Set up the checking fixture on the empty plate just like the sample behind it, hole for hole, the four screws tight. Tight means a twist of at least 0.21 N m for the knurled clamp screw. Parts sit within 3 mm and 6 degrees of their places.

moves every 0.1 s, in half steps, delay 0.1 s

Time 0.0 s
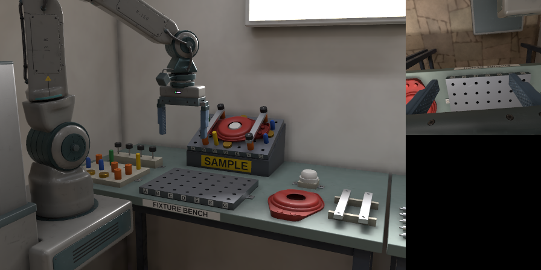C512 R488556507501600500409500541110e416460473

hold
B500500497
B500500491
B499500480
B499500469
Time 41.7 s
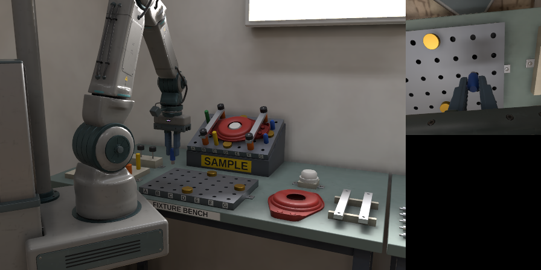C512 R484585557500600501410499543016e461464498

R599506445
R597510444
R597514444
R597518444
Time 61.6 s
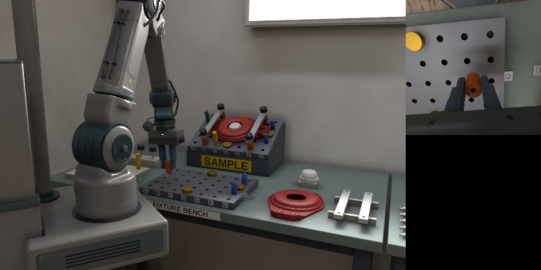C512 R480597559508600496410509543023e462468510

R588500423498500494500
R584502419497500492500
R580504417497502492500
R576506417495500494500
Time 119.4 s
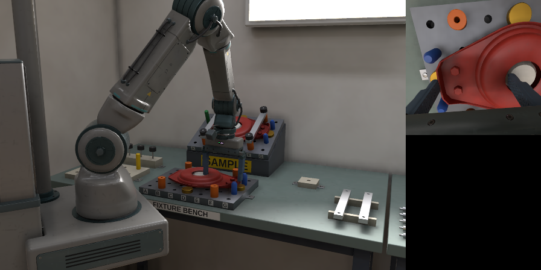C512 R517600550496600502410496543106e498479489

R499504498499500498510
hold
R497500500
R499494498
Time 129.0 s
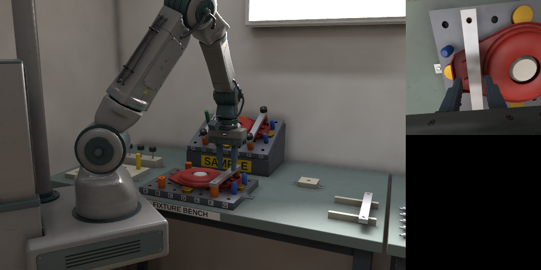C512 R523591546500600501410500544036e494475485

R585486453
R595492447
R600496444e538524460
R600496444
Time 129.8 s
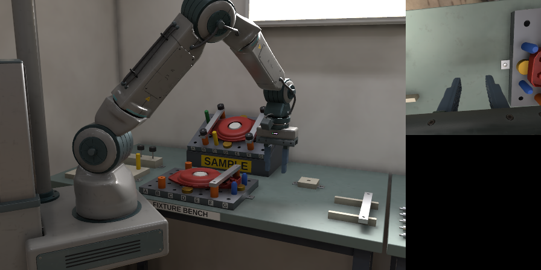C512 R562588524500600500410500544037e507485471

R600502444
R599502445e544550475
R599504445
R599508442
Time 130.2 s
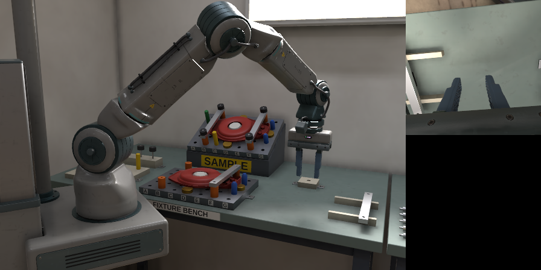C512 R580589514500600500410500544037e515495466

R599512445
R595518447
R588522451
R572528460
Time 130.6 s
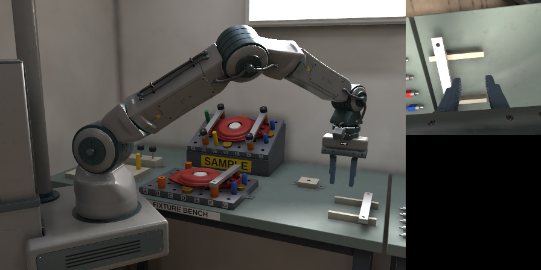C512 R602592502500600500410500544037e525508465

R553532471
R529532486
R511524495
R502512499
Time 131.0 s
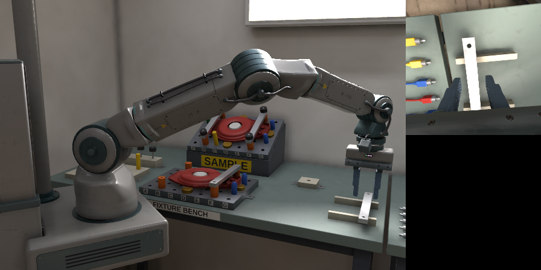C512 R609598498500600500410500544037e529517466

hold
hold
R503500508
R509500518
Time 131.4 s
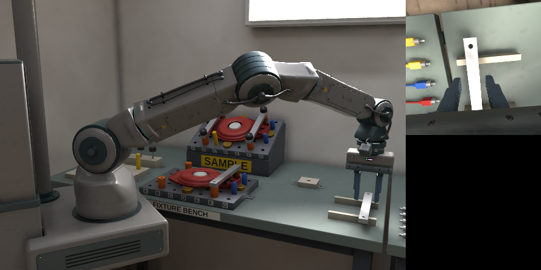C512 R609598498501600500410500544037e529517466

R516506535
R520514545500498500500
R514530537
R508542521
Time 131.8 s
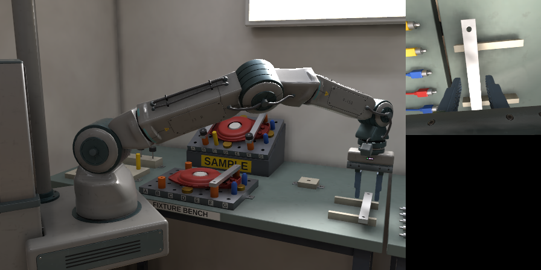C512 R612601505500600500410500543037e532523473

R503538508
R501526502
R500512500
R499506498
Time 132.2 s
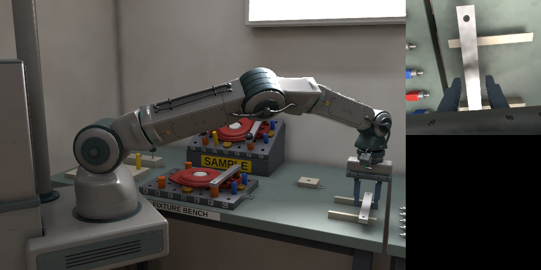C512 R613607506500600500410500543037e533526474

hold
hold
hold
R500500500500500500462
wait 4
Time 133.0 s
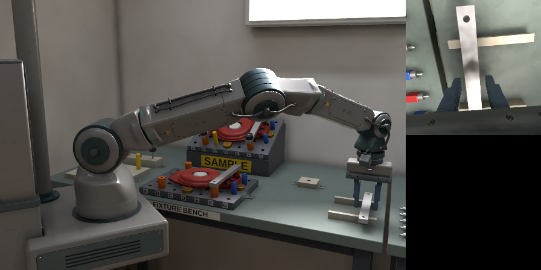C512 R613608506501600500410500543033e533526474

hold
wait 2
R500498500
R500492500
R500484500
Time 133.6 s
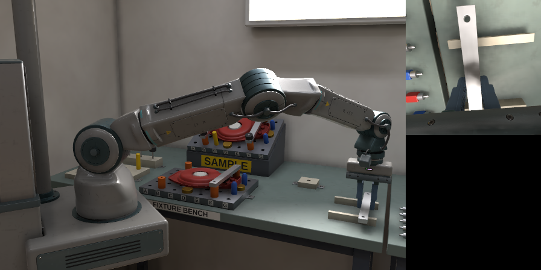C512 R613607506500600500410500543021e533526474

R500476500
R498466501e495488494
R495452504
R480436507
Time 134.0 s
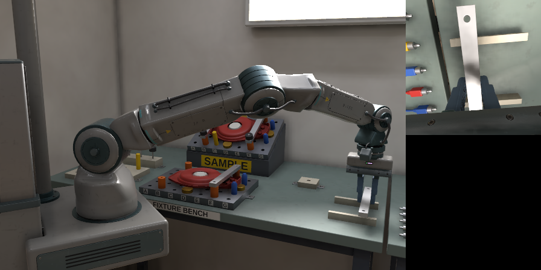C512 R612599506501600500410501543021e532523473

R460422520
R435420530
R416430537
R402446542
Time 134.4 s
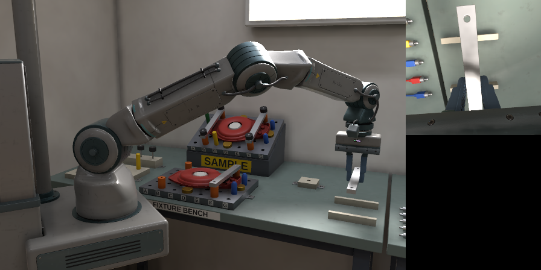C512 R598585513501600500410501543021e524506471

R395460547
R392470549e445430496
R392476549
R392480549
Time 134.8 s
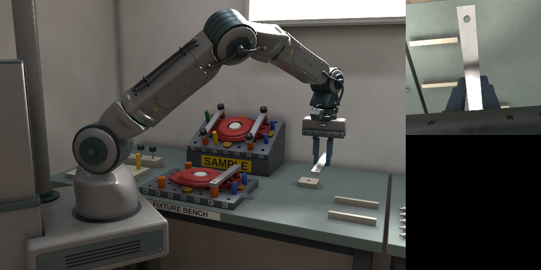C512 R580579522501600500410501543021e512491471

R391486550
R389490552
R389492549
R389494549
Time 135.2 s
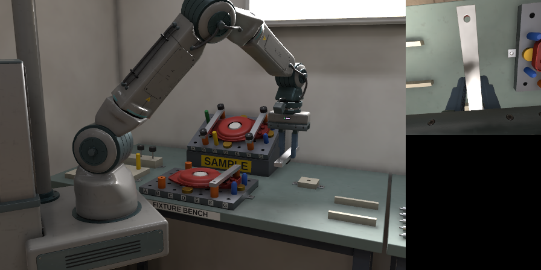C512 R554577533501600500410501543021e501480474

R389496549e454466519
R389498549
R391498550
R389498552
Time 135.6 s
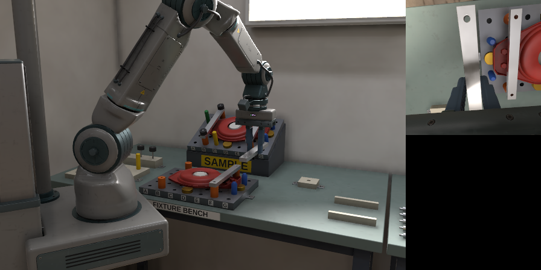C512 R532577544501600501410500543021e491473479

R391500550
R391500548
R391498548
R391498550
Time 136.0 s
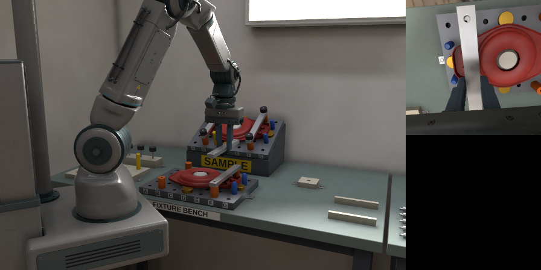C512 R512577553501600501410500543021e482469485

R391498550
R392500549e477496529
R392502549e482498530
R405524543e500508540
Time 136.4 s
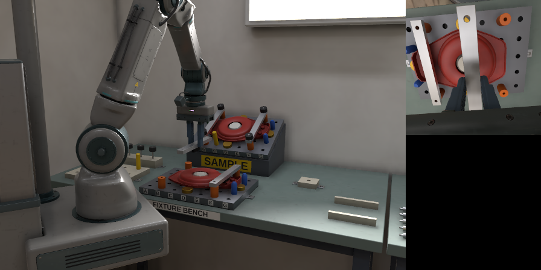C512 R490577563501600501410500543021e476467492

R428558533
R455580520
R478580511
R491562502
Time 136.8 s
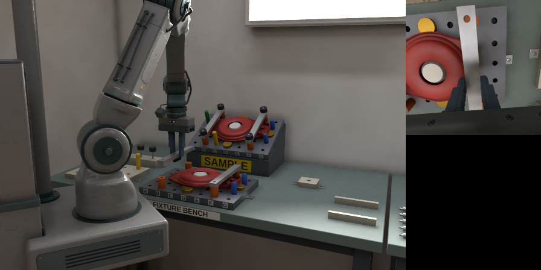C512 R479593568500600500410500543021e481472503

R497542500
R500524500
hold
hold
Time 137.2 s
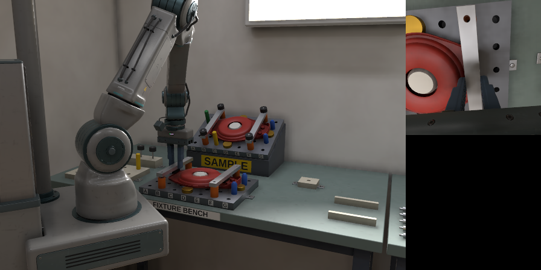C512 R479597568500600501410500543021e484475507

hold
hold
R500502500
R500506500
R499508498
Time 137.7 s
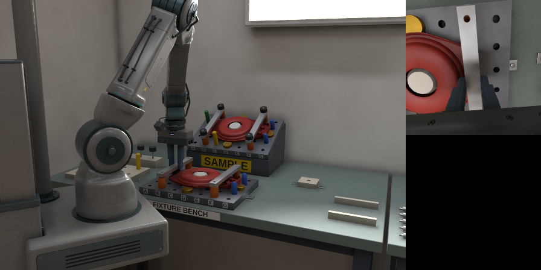C512 R479598568500600501410500543021e484475507

hold
R502502499
R502502499500500500512
hold
